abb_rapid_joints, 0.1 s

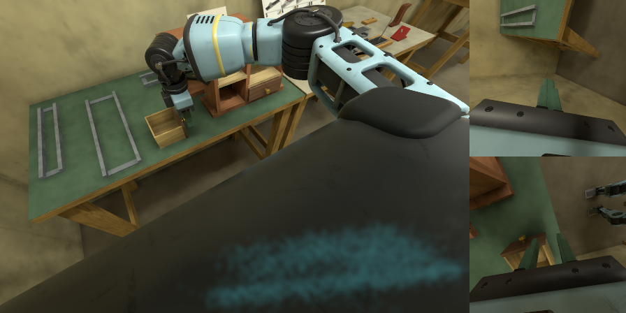R joints 106 21 -101 73 -88 82 148, 564 -132 103, -1 -4 -100, -99 11 0, 36. L joints 32 104 -47 117 53 -14 139, 435 497 116, 71 -11 -70, -70 1 -71, 0. Torso joints 480. Base. Head -32 57. Camera 121 -37 538, 46 -29 -84, -53 -85 0
T_ROB_R: MoveAbsJ [106.1,21.0,-100.7,73.2,-88.0,81.6,148.4], vmax, fine, tool0;
T_ROB_R: g_MoveTo 35.6;
T_ROB_L: MoveAbsJ [32.0,103.8,-47.3,117.2,52.6,-14.0,138.8], vmax, fine, tool0;
T_ROB_L: g_MoveTo 0.0;
Set_torso [479.8];
Set_base [0.0,0.0,0.0];
Set_head [-31.8,57.1];

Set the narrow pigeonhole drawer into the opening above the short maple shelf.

T_ROB_R: MoveAbsJ [105.5,21.5,-99.2,73.4,-88.2,79.5,134.6], vmax, fine, tool0;
Set_base [0.0,-0.1,0.0];
Set_head [-31.7,57.1];
